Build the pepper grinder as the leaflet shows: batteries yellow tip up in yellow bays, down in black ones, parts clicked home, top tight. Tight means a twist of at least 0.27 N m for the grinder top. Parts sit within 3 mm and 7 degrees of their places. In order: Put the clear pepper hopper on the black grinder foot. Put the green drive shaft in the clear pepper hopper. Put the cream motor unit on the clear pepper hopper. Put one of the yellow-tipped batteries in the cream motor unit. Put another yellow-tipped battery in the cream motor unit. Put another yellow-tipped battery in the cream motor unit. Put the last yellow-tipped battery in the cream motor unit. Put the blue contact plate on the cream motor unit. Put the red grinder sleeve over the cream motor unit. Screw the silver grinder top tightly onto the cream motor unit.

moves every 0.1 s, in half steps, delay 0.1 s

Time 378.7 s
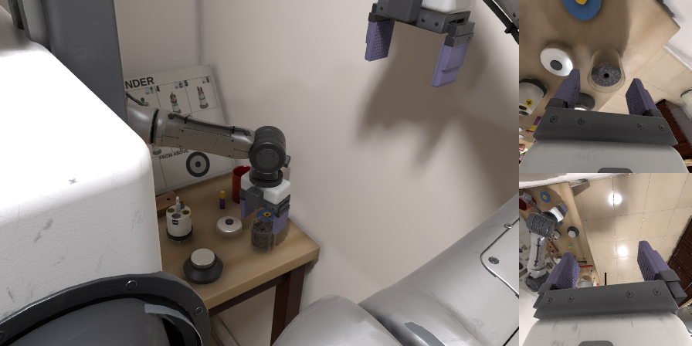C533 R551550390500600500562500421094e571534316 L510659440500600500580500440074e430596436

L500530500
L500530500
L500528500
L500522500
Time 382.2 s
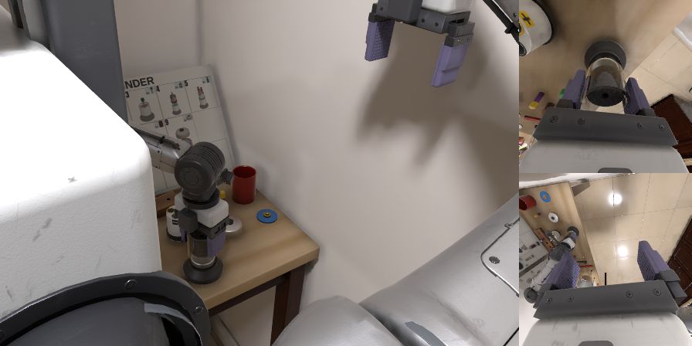C533 R551550390500600500562500421094e571534316 L479656418500600500580500440060e402589436

hold
hold
L501512502
L499524503
L500522500
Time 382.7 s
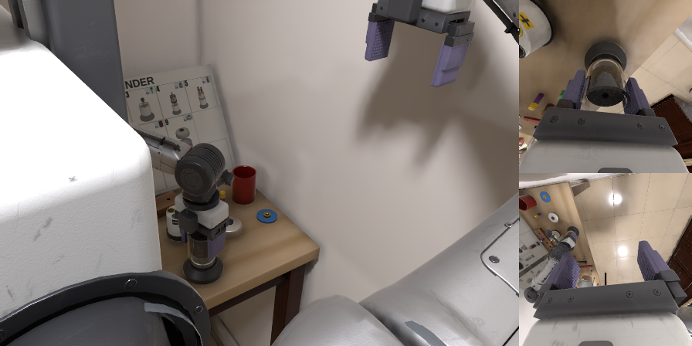C533 R551550390500600500562500421094e571534316 L479658418500600500580500440060e402589436

L500516500500502500500
L501512502
L500512500
hold
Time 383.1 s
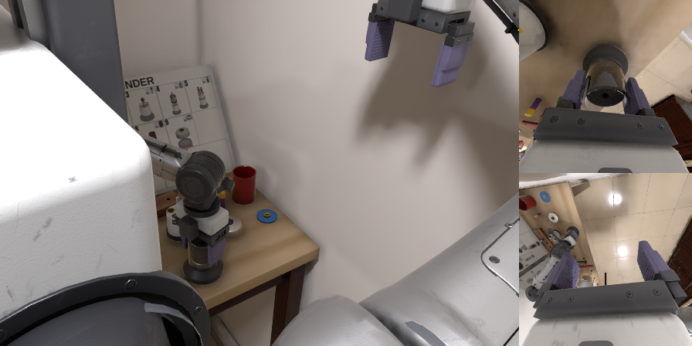C533 R551550390500600500562500421094e571534316 L480661418500600500580500440060e403591435

L500504500
L501496502
L499488503
L499486503
L501488502
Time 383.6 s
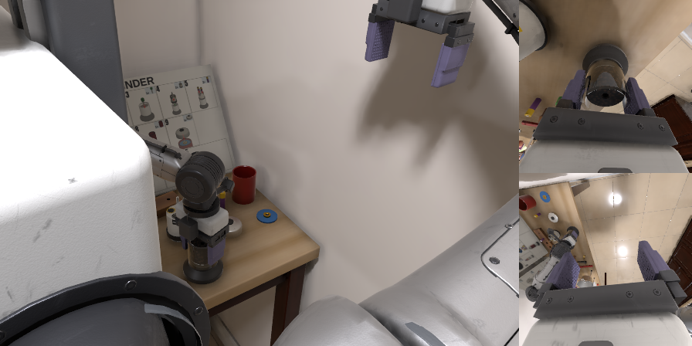C533 R551550390500600500562500421094e571534316 L479660418499600500580500440060e402591435

hold
hold
hold
hold
hold
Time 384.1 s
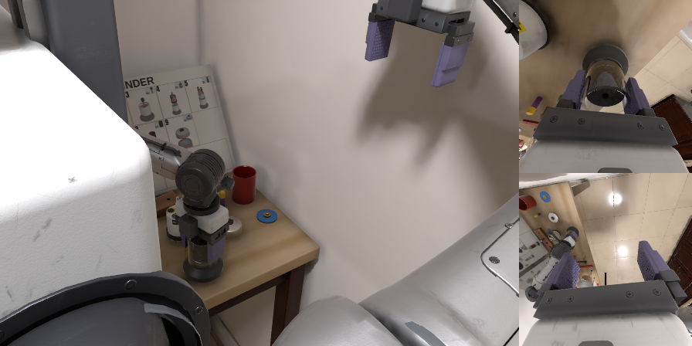C533 R551550390500600500562500421094e571534316 L479660418500600500580500440060e403590435

L500502500e502496503
L500506500
hold
L501498502500500500514
L501498502500500500511
